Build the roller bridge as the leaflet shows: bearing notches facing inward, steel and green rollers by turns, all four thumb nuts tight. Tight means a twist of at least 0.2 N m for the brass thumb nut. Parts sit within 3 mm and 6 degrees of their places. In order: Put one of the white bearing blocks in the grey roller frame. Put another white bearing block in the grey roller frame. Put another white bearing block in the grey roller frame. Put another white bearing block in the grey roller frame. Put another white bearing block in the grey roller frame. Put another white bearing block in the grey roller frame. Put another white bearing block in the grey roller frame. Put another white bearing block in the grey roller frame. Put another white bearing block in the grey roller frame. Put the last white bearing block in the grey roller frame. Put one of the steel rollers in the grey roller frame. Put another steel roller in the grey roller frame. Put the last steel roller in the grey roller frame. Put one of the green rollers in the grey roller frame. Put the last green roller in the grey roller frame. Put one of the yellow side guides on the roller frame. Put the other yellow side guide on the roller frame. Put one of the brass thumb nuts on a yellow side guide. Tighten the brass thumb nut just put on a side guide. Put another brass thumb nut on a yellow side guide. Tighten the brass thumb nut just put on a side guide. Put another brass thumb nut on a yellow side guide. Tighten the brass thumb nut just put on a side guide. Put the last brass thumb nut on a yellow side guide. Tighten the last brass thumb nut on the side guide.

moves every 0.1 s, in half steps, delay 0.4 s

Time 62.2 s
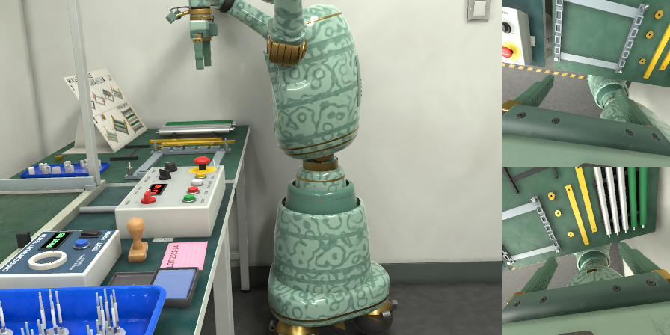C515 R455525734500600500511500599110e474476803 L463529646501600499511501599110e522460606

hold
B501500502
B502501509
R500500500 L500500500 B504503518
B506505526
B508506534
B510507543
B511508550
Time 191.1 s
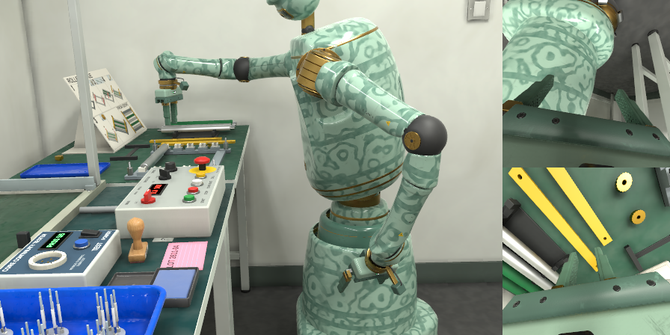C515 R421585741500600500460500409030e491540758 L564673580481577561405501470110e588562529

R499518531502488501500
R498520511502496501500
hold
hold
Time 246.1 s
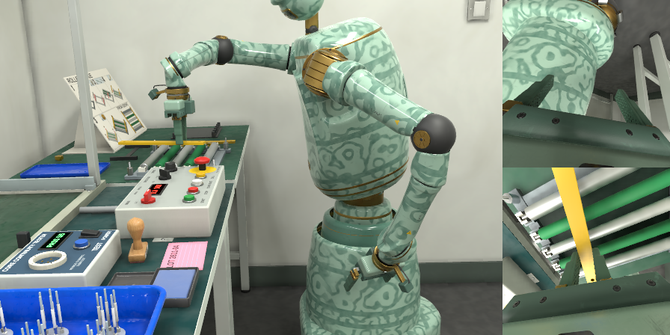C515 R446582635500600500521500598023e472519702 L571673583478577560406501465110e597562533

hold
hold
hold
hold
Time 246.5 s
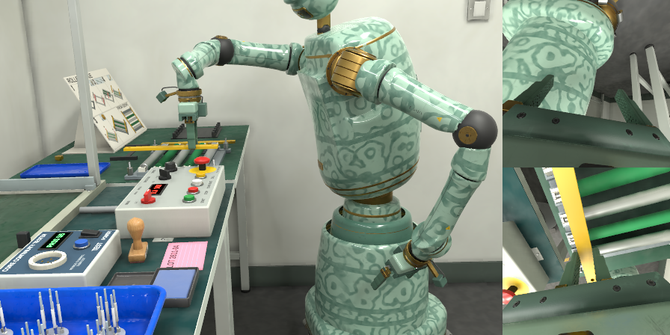C515 R455582621500600500508500600023e473519690 L586673585470577557412501453110e619562539

hold
hold
R502502497
R501506491
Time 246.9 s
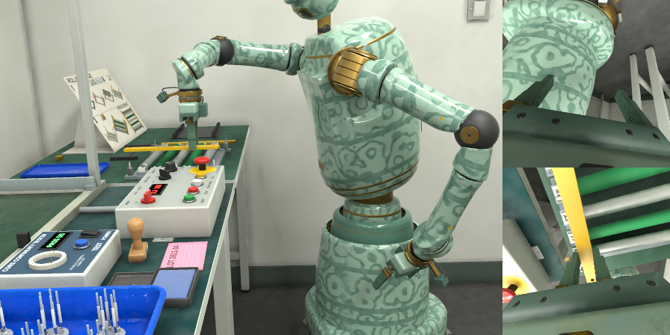C515 R455582621500600500508500600023e473519690 L587673585470577557412501453110e619562539

R500514486
R501520479
R502520478
R500516481
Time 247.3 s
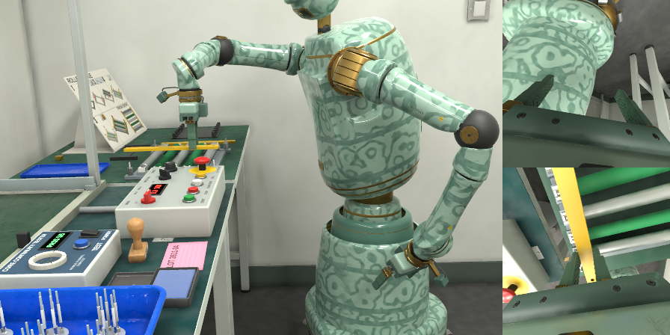C515 R455582620500600500508500600023e473519689 L587673585471577557412501453110e619562539

R499512487
R500508493
R501504498
R500504500
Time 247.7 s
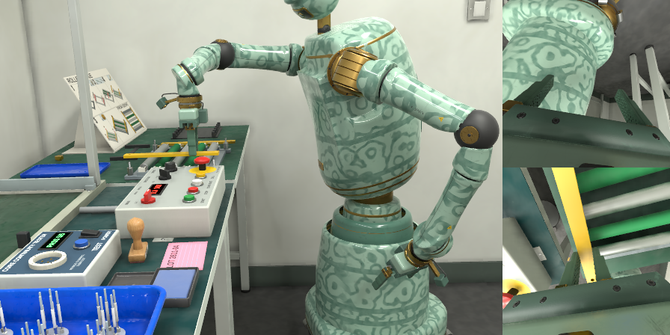C515 R455586616500600500508500600023e473522685 L586673585471577557412501453110e619562539

R500506500
R502508501
R502508501
R500508500
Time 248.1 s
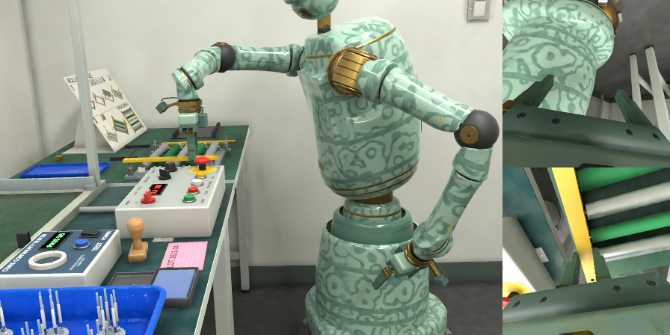C515 R455589614500600500508500600023e474524683 L586673585471577557412501453110e619562539

R500510500
R502512501
R502510501
R500506500
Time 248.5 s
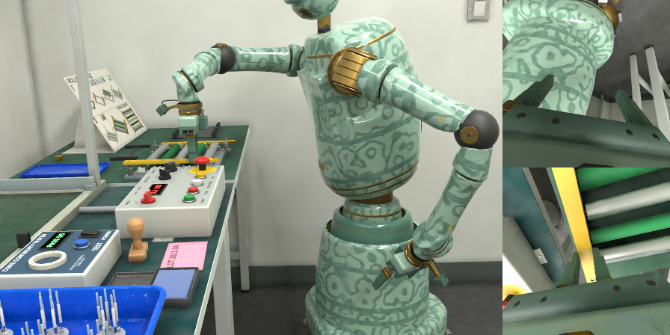C515 R455590614500600500507500600023e473525683 L586673585471577557412501453110e619562539

hold
hold
R500502500500500500514
R500502500500500500508
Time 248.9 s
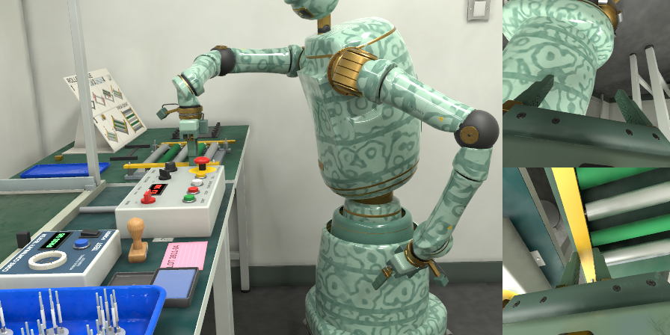C515 R455593614500600500507500600023e473526683 L586673585471577557412501453110e619562539

hold
hold
R502488501
R502470501
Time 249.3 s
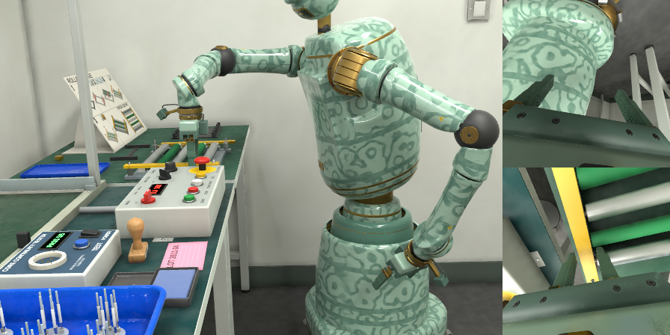C515 R455593614500600500507500600037e473527683 L587673585471577557412501453110e619562539

R503460514
R504462534500498500505
R506474561
R508488588500500500497
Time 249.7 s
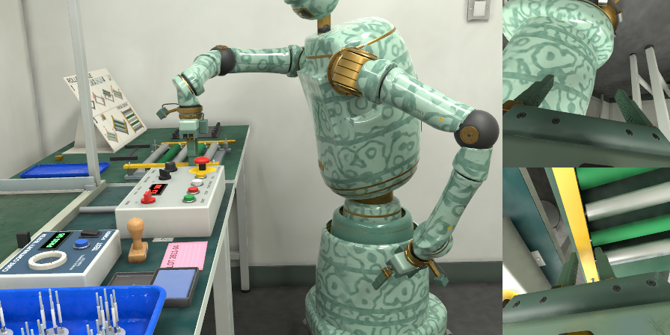C515 R455592614500600500508500600031e473526683 L586673585471577557412501453110e619562539

R507496604
R507498614501500498500
R505500618501498498500
R507500619
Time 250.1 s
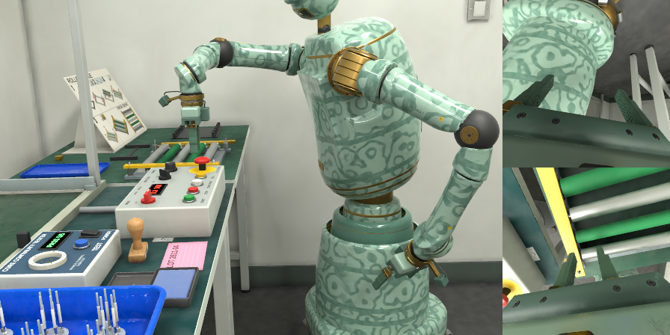C515 R456585624499600500507500600036e472521691 L587673585471577557412501453110e619562539

R510502618
R508502617
R508500617
R510500618501498498500
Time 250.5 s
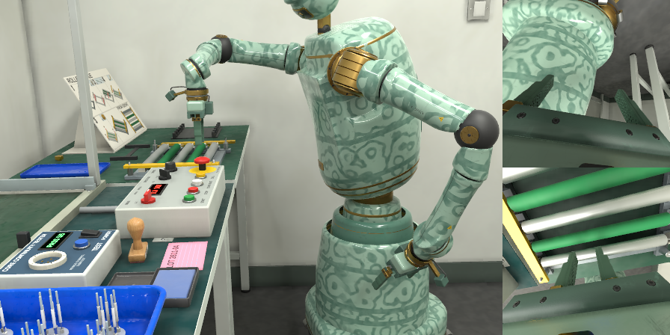C515 R457585649499600499506501600033e472519715 L586673585470577557412501453110e619562539

R510500618
R510500618
R510500618
R510502618
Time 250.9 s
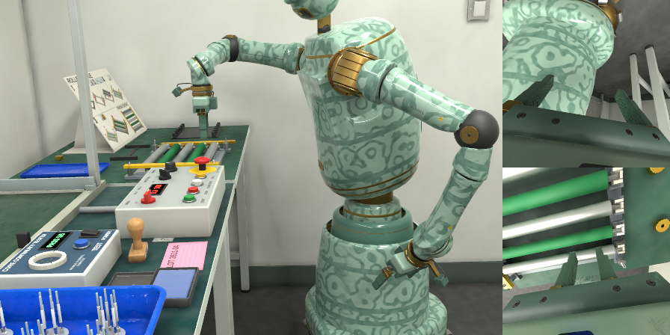C515 R458585675499600499506501600033e480519740 L586673585470577557412501453110e619562539

R508502617503498499500
R509502615
R509504601
R507508578501500498500
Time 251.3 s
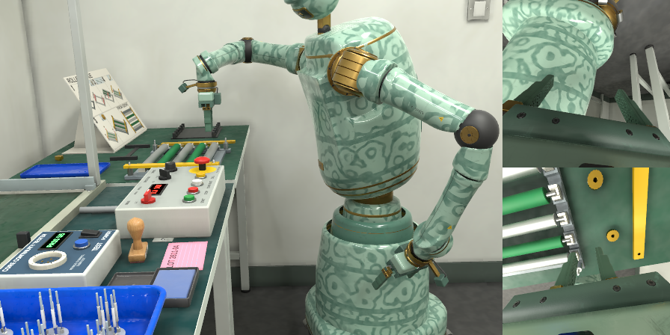C515 R460585700499600499505501600033e494522760 L587673585470577557412501453110e619562539

R504518550
R501528524
R501526510
hold
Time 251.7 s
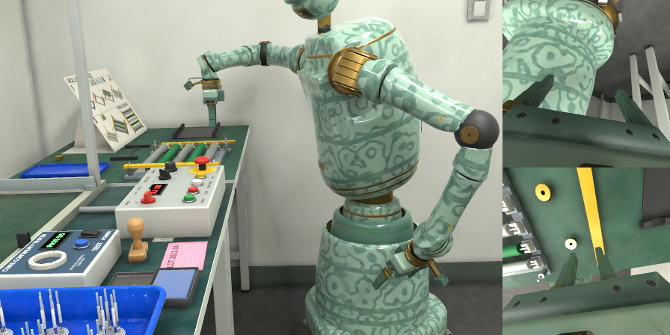C515 R462585723499600499504501600033e511527773 L587673585470577557412501453110e619562539

hold
hold
R504516498
R506530494
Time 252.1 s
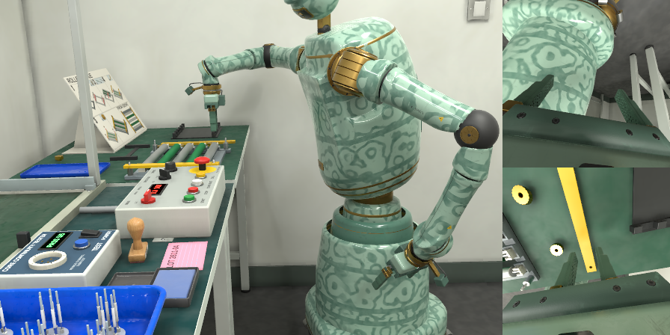C515 R462590728500600499504501600033e516529775 L586673585471577557412501453110e619562539

R505530496
R501526498
R500526500
R499524502
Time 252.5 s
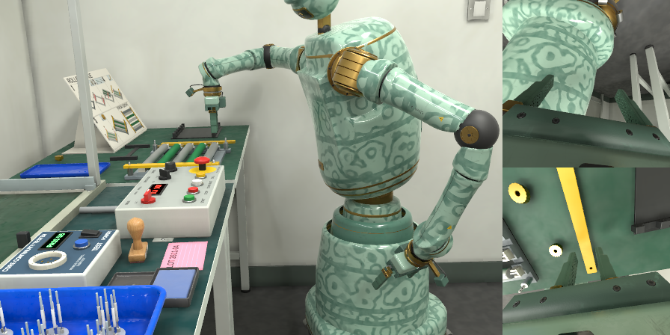C515 R463593728500600500504500600033e516530775 L587673585471577557412501453110e619562539

R501518503
R502512501
hold
hold
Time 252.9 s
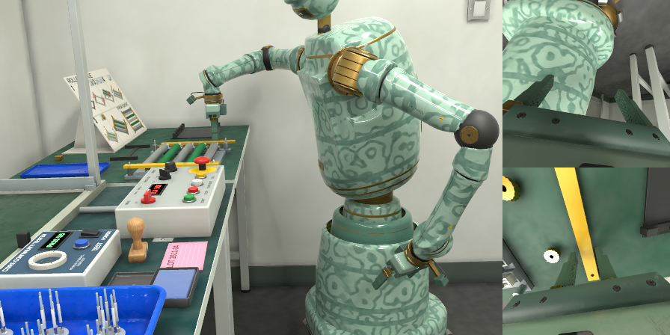C515 R463599727500600500504500600033e515531775 L586673585471577557412501453110e619562539

R500498500500500500481
hold
hold
hold
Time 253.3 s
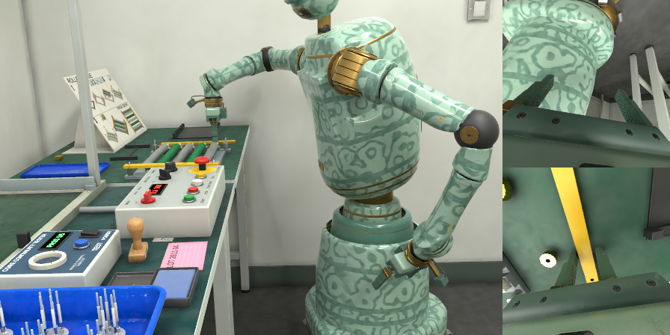C515 R463601728500600500504500600033e515532775 L587673585471577557412501453110e619562539

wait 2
R501490498
R501478498
R500458500
R500440500
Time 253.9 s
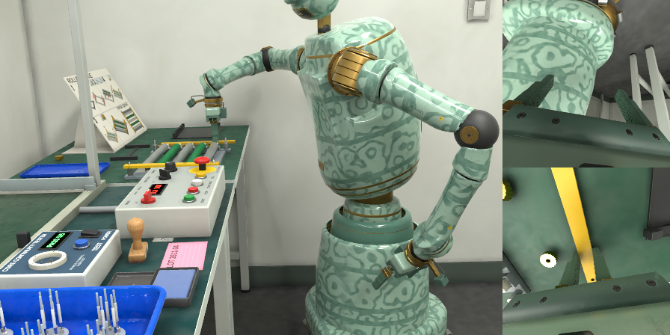C515 R463601728500600500504500600023e515532775 L586673585471577557412501453110e619562539

R502434501
R501438498
R501454484
R497472465
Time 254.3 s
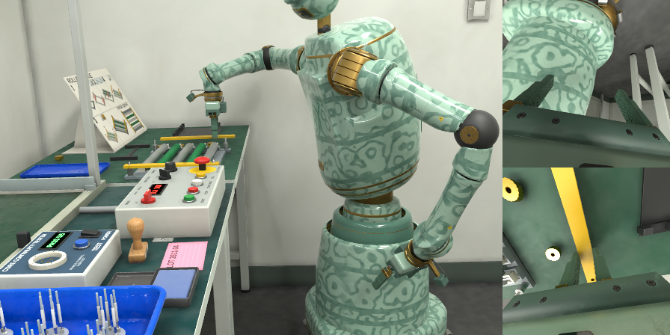C515 R463595728500600500504501600023e515531775 L586673585471577557412501453110e619562539

R495488437503502499500
R494498413e435476461
R492500402500502500500
R492500402497502501500
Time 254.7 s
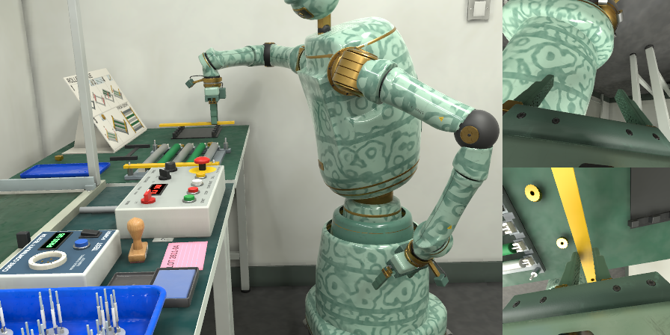C515 R463583725500600500504500600023e515528775 L587673585471577557412501453110e619562539

R495506419497502501500
R496512440
R497522467499502502500
R499528490
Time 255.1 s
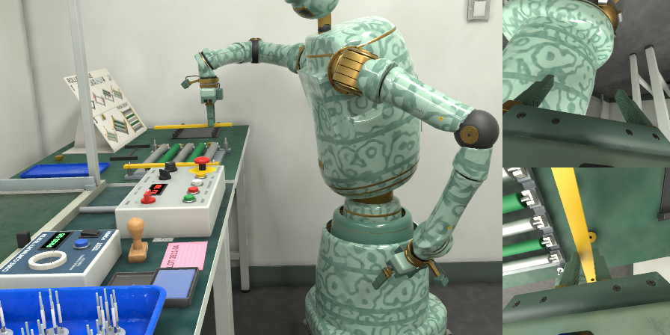C515 R461582706500600501506499600023e502523767 L587673585471577557412501453110e619562539

R501518498
hold
R500500500
hold
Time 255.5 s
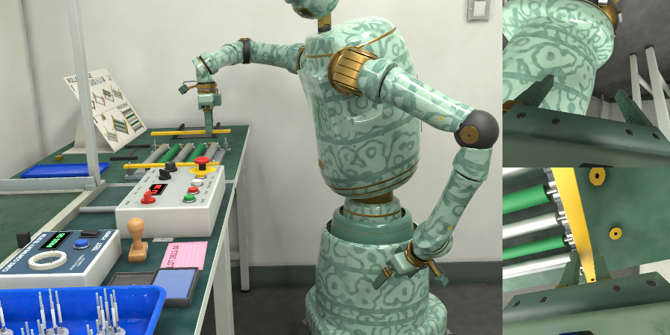C515 R461586695500600501507499600023e493523758 L586673585471577557412501453110e619562539

hold
R500498493
R500498486
R498500477
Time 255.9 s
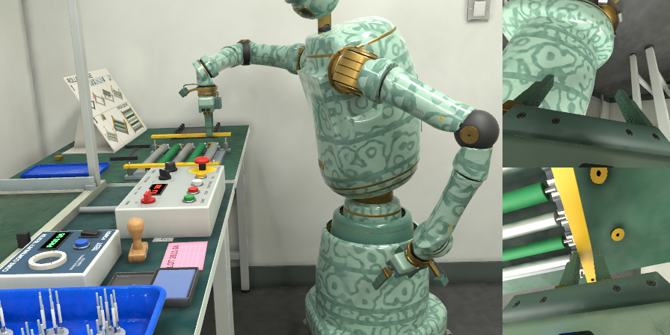C515 R461588695500600500507500600023e492524758 L587673585471577557412501453110e619562539

R498500473
R499500480
R499500490
R501502498
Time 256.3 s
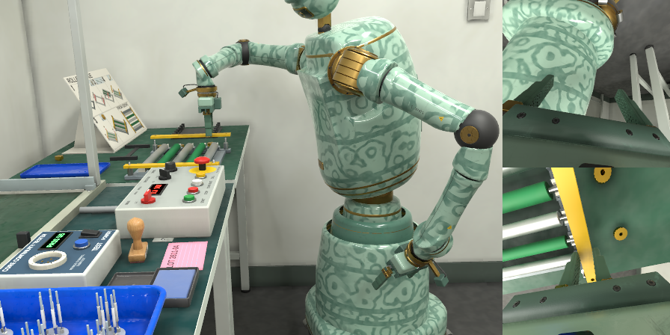C515 R460588693500600501507499600023e491524757 L587673585471577557412501453110e619562539

R502504501
R500506500
R500508500
R500508500
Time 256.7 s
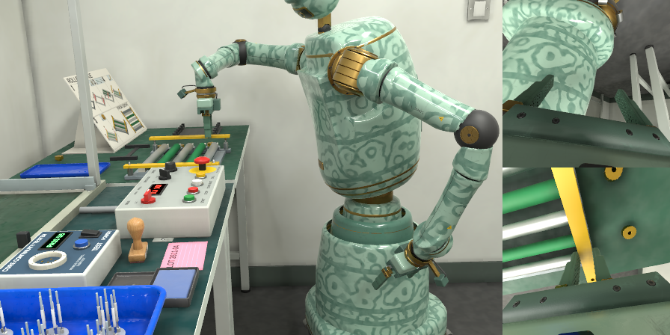C515 R460588689500600501507499600023e489524754 L586673585471577557412501453110e619562539

R500508500
R500510500
R502512501
R503510499
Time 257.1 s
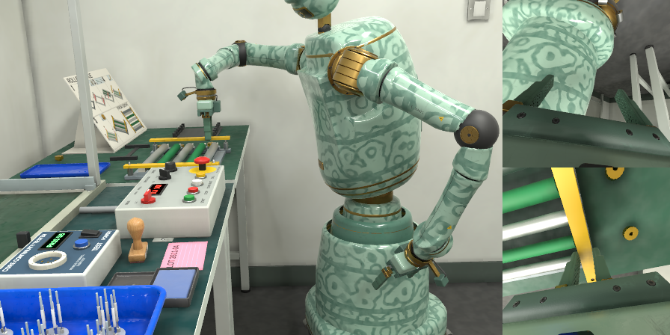C515 R460590689500600500507500600023e488525754 L586673585471577557412501453110e619562539

R500506500
R500502500
hold
hold
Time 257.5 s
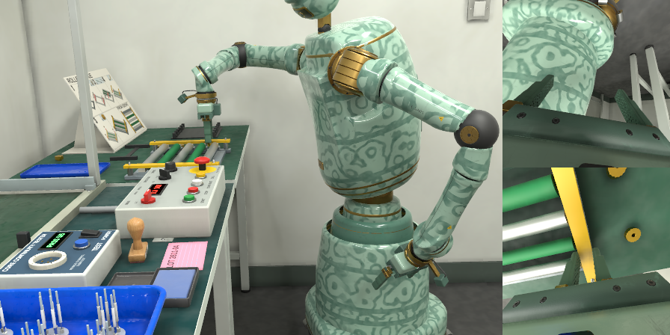C515 R460593689500600501507499600023e488526754 L586673585471577557412501453110e619562539

R500502500500498500515
R500502500500498500508
hold
R500498500500500500500
R502488501
R502470501
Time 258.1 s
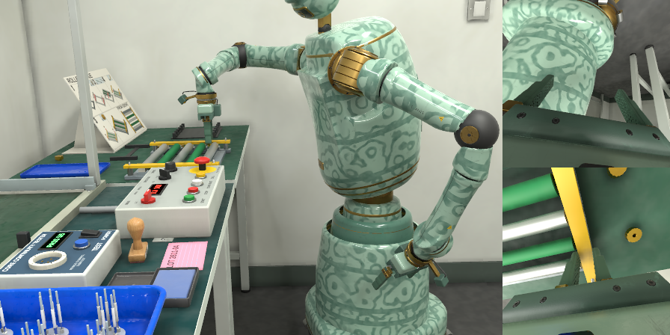C515 R460593689500600500507500600023e488526754 L587673585471577557412501453110e619562539

R501458513500492500505
R502456534500478500500
R502466560500460500500
R501484587500444500500
